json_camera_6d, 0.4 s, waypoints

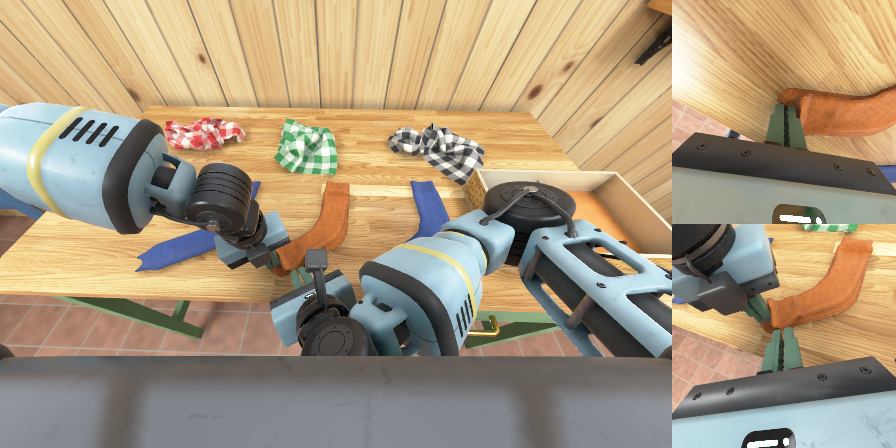R -65 94 406, -36 -22 91, 89 -37 26, 4. L -135 79 470, 7 54 84, 89 -42 19, 3. Base. Head 0 55. Camera 1245, 0 -57 -82
{"right": {"position": [-0.065, 0.094, 0.406], "rotation": [-0.279, -0.901, -0.332, 0.891, -0.372, 0.262], "gripper": 0.004}, "left": {"position": [-0.135, 0.079, 0.470], "rotation": [-0.454, -0.732, 0.508, 0.888, -0.419, 0.190], "gripper": 0.003}, "base": [0.000, 0.000, 0.000], "head": [0.001, 0.960]}

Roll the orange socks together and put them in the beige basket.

{"right": {"position": [-0.065, 0.093, 0.406], "rotation": [-0.279, -0.901, -0.331, 0.891, -0.372, 0.262], "gripper": 0.007}, "left": {"position": [-0.132, 0.070, 0.460], "rotation": [-0.455, -0.724, 0.518, 0.890, -0.356, 0.285], "gripper": 0.005}, "base": [0.000, 0.000, 0.000], "head": [-0.003, 0.959]}
